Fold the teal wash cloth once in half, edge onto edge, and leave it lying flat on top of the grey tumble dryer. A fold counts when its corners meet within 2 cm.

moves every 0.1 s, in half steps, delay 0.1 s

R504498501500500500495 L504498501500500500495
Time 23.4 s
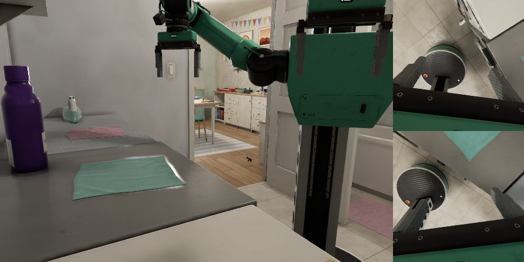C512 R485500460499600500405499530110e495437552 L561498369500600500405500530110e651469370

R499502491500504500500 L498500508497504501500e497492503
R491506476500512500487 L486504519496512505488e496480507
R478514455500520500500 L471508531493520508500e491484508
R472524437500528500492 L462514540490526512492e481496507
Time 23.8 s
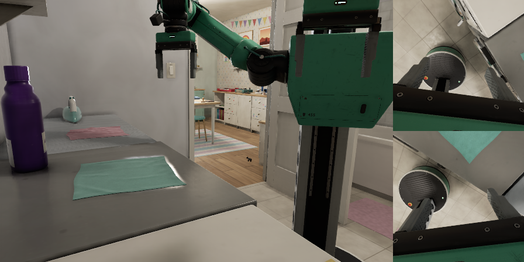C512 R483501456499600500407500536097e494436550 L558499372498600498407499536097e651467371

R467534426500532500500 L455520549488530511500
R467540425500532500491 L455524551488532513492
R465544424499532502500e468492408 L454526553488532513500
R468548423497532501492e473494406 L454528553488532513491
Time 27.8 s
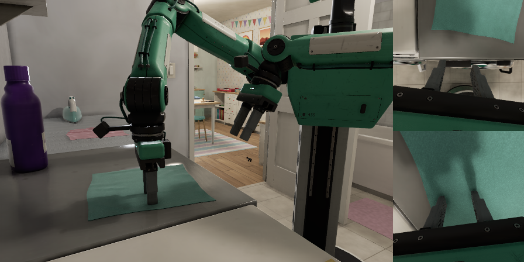C512 R476564380500600500469500595044e480453457 L524535406456588486469500595044e633485375

R535500461e508524467
R521490479e506510481
R508476494e504498495 L499500502
R494456505498500506500e503480511 L488502498
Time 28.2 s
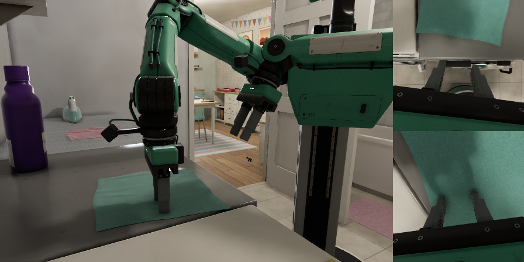C512 R482563373500600500469500595044e482456451 L524535406456588486469500595044e633485375

R479444512496500511500 L475506494
R458440520495500517500e490476537 L466510489
R439444527493500521500e480486548 L462514488
R427454531493500523500 L462518488
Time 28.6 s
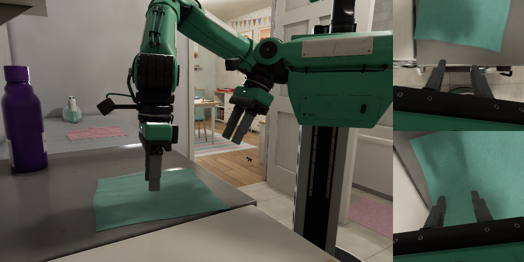C512 R475552376491600497469500595044e481450457 L518537404456589486469500595044e629486377

R422462534493500523500 L466520489
R431472531493500523500 L474522490
R444480524493500521500 L481522494
R463488518496500518500 L489520496
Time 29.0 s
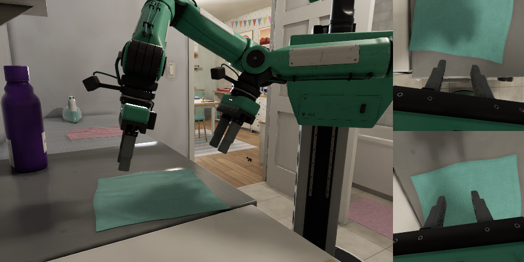C512 R459545382475596491469501595044e478446468 L511542402456589486469500595044e624489380

R478492510498500514500 L494516498
R492494504 L500508500
L502502501
hold
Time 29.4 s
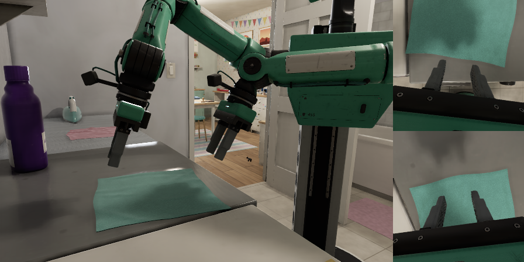C512 R455544384468594490469500595044e479444470 L509545401456588486469500595044e623491381

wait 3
R506496502 L503498503
L505498504
hold
R503496503
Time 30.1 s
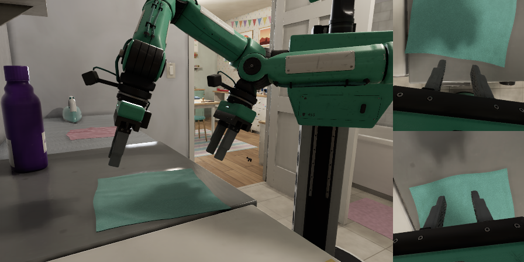C512 R455544384468594490468500595044e479443470 L509545402456588486469500595044e623491381

hold
hold
R492510498 L487510496
R482526492 L469524490499498502500
R476546488500498500500 L460540487
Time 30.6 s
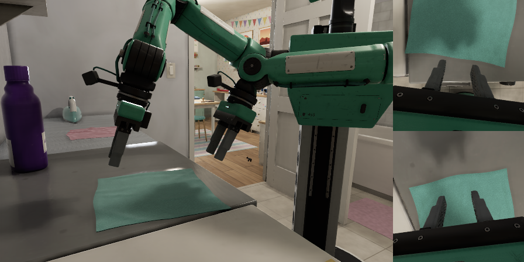C512 R455544384468594490468500595044e479444470 L509545402456588486469500595044e622492382

R478556489 L462550488500496500500
R487554494 L475548492
R494544498497498501500 L490540497
R500532500 L500532500
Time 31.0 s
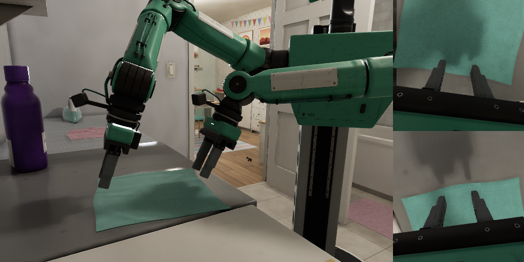C512 R450556381468594490468499595044e477451464 L500556399456589485467500594044e616498387

R501524503 L502526501
R504518501 L502520501
R504514501 L501516503
R502506501
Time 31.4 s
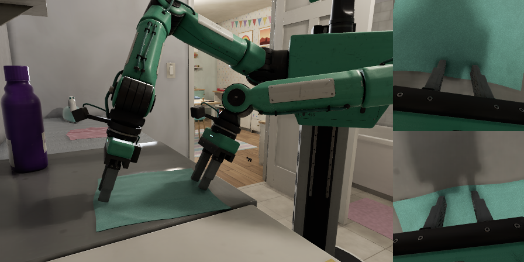C512 R449562381468594489467500594044e477454462 L500562398456588485467500594044e615501388

hold
hold
R501502503500500500490 L501508503501500498490
R501502503500500500490 L501504503501500498490
